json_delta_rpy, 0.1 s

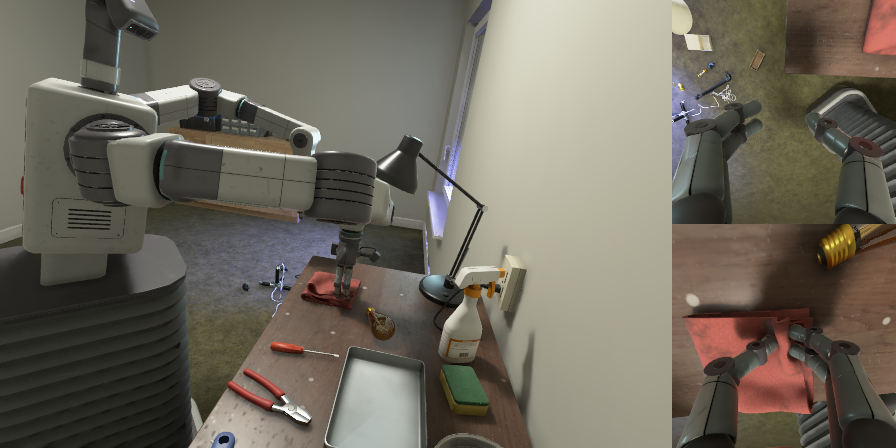R 567 -215 791, -5 -5 -100, -72 -69 7, 11, tips 0 -16 145, 12 13 147, -12 12 147. L 608 99 913, 5 -5 -100, -72 -70 0, 49, tips 0 33 145, 12 -32 146, -12 -32 146. Camera 49 -885 1297, 54 77 -35, 83 -54 9

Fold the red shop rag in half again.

{"right": {"position": {"x": 0.2, "y": 0.6, "z": -0.2}, "rotation": {"roll": -0.2, "pitch": 0.1, "yaw": 0.0}, "grip": 0.00, "thumb": {"thumb_x": 0.0, "thumb_y": 1.0, "thumb_z": 0.0}, "index": {"index_x": 0.0, "index_y": -1.7, "index_z": 0.1}, "middle": {"middle_x": 0.0, "middle_y": -1.2, "middle_z": 0.1}}, "left": {"grip": 0.38}}
